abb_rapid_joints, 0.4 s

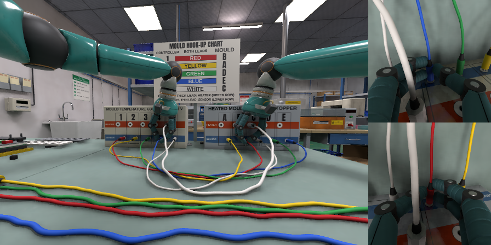R joints 103 63 -59 84 93 -83 -50, 623 -184 46, 13 24 -96, -8 97 23, 4, tips 0 -11 145, 12 10 146, -12 11 147. L joints 118 44 -77 74 82 -96 -43, 630 123 47, 14 20 -97, 12 97 22, 4, tips 0 12 145, 12 -9 146, -12 -10 147. Torso joints 357. Base. Camera 181 6 126, 100 6 -5, 6 -100 0
T_ROB_R: MoveAbsJ [102.6,63.3,-59.2,83.7,93.0,-82.7,-50.5], vmax, fine, tool0;
T_ROB_R: g_MoveTo 4.2;
T_ROB_R: Set_thumb [0.0,-10.8,144.8];
T_ROB_R: Set_index [11.5,10.1,146.3];
T_ROB_R: Set_middle [-11.5,10.8,146.6];
T_ROB_L: MoveAbsJ [118.4,44.1,-76.5,74.0,82.0,-96.1,-42.8], vmax, fine, tool0;
T_ROB_L: g_MoveTo 4.4;
T_ROB_L: Set_thumb [0.0,11.9,144.8];
T_ROB_L: Set_index [11.5,-9.5,146.3];
T_ROB_L: Set_middle [-11.5,-9.8,146.6];
Set_torso [356.6];
Set_base [0.0,0.0,0.0];

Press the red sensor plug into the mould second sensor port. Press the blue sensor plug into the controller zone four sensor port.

T_ROB_R: MoveAbsJ [103.1,61.8,-59.4,80.6,92.7,-82.9,-52.1], vmax, fine, tool0;
T_ROB_R: g_MoveTo 0.0;
T_ROB_R: Set_thumb [0.0,12.5,131.5];
T_ROB_R: Set_index [11.5,-8.6,137.5];
T_ROB_R: Set_middle [-11.5,-8.8,137.0];
T_ROB_L: MoveAbsJ [118.4,43.0,-76.6,71.1,81.6,-95.6,-44.6], vmax, fine, tool0;
T_ROB_L: g_MoveTo 0.0;
T_ROB_L: Set_thumb [0.0,-12.1,131.8];
T_ROB_L: Set_index [11.5,8.6,137.3];
T_ROB_L: Set_middle [-11.5,9.2,137.1];
Set_base [-0.1,0.0,0.0];
